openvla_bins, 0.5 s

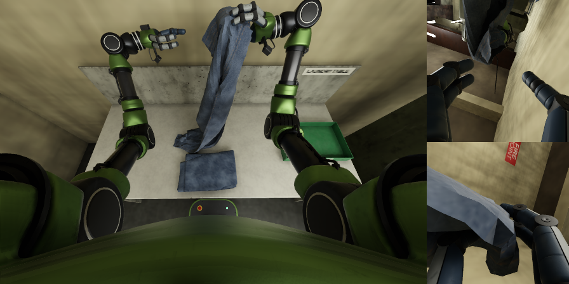R 55 -336 399, -85 20 -48, 48 -7 -88, 0, tips 0 -6 141, 12 9 145, -12 10 145. L -131 -385 520, 97 9 -23, 21 -79 57, 66, tips 0 43 146, 12 -40 147, -12 -41 147. Base. Head 0 63. Camera 984, 0 -45 -89

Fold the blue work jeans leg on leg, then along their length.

128 128 128 128 128 128 1 128 128 128 128 128 128 128 128 128 162 137 124 138 127 120 125 128 127 128 128 128 128 128 129 128 128 128 128 128 128
